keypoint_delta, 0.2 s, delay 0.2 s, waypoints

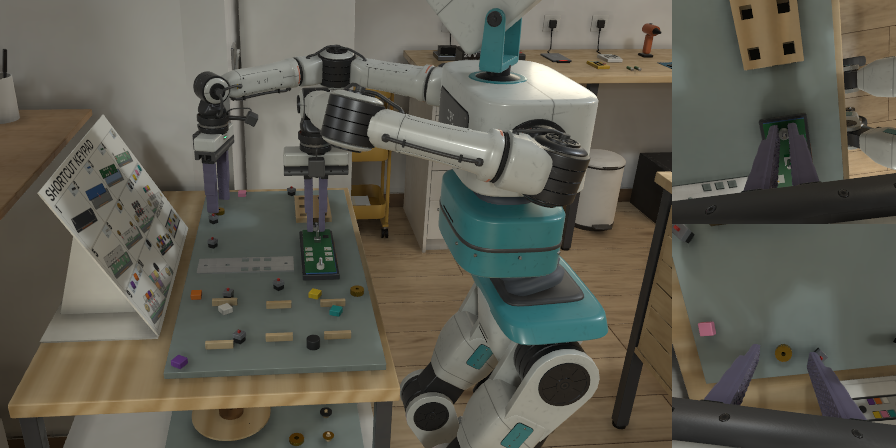R -260 608 1431, 0 100 1, -18 0 -98, 66. L -36 604 1299, 0 100 0, 100 0 7, 13. Base. Camera 653, 0 42 91, 100 -1 0

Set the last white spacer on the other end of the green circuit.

R500500500 L501500498496500501505500501 B500500500
